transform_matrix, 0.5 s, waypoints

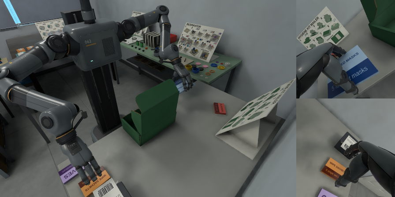R 628 -354 903, -1 0 -100, 100 5 -1, 84, tips 16 -4 124, 28 96 125, 6 97 125, -17 97 121. L 501 309 907, 6 0 -100, -100 7 -6, 96, tips 17 16 120, 29 -105 124, 6 -104 125, -18 -104 121. Base. Camera 1012 -361 1458, -62 48 -62, 64 77 -4
right matrix: -0.049 0.999 -0.011 0.628 0.999 0.049 0.001 -0.354 0.001 -0.011 -1.000 0.903; gripper: 0.084; thumb: 0.016 -0.004 0.124; index: 0.028 0.096 0.125; middle: 0.006 0.097 0.125; ring: -0.017 0.097 0.121
left matrix: -0.073 -0.996 0.059 0.501 -0.997 0.073 -0.002 0.309 -0.003 -0.059 -0.998 0.907; gripper: 0.096; thumb: 0.017 0.016 0.120; index: 0.029 -0.105 0.124; middle: 0.006 -0.104 0.125; ring: -0.018 -0.104 0.121
base: 0.000 0.000 0.000

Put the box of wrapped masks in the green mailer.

right matrix: -0.036 0.999 -0.008 0.633 0.999 0.036 -0.002 -0.360 -0.002 -0.008 -1.000 0.900; index: 0.028 0.097 0.125
left matrix: -0.247 -0.968 0.050 0.465 -0.969 0.247 -0.016 0.192 0.003 -0.053 -0.999 0.906; gripper: 0.089; thumb: 0.015 0.005 0.123; index: 0.028 -0.096 0.126; middle: 0.006 -0.096 0.125; ring: -0.018 -0.100 0.122
